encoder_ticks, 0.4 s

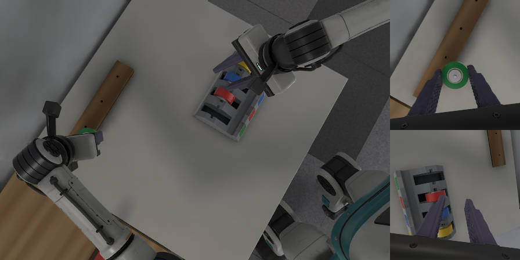R joints 82 12 -84 92 -114 72 -13, 511 85 138, 32 31 -89, 94 3 35, 38. L joints 52 39 -21 57 55 -92 146, 603 420 68, 22 -21 -95, -51 -86 7, 49. Torso joints 329. Base. Camera 335 297 971, 14 -10 -98, -60 -80 -1
2976,2186,1087,3099,753,2872,1896,38,2639,2489,1808,2699,2673,997,3710,49,329,0,0,2048

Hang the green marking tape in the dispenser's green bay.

2970,2257,1094,3127,807,2767,1570,38,2545,2471,1891,2833,2834,964,3572,39,329,0,0,2048
